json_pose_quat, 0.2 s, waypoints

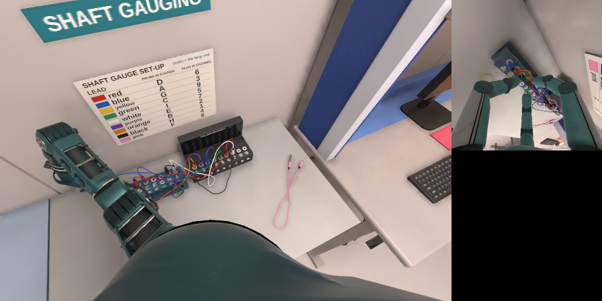R 502 328 1061, 24 -22 -95, 54 -78 32, 30, tips 0 -23 152, 20 11 152, -20 12 152. Base. Camera 100 -13 1706, 55 -11 -83, -20 -98 0
{"arm": {"position": [0.502, 0.328, 1.061], "rotation": [0.143, 0.940, 0.300, 0.082], "gripper": 0.030, "thumb": [0.000, -0.023, 0.152], "index": [0.020, 0.011, 0.152], "middle": [-0.020, 0.012, 0.152]}, "base": [0.000, 0.000, 0.000]}

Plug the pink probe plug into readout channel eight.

{"arm": {"position": [0.520, 0.298, 1.078], "rotation": [0.122, 0.960, 0.233, 0.097], "thumb": [0.000, -0.024, 0.152]}}
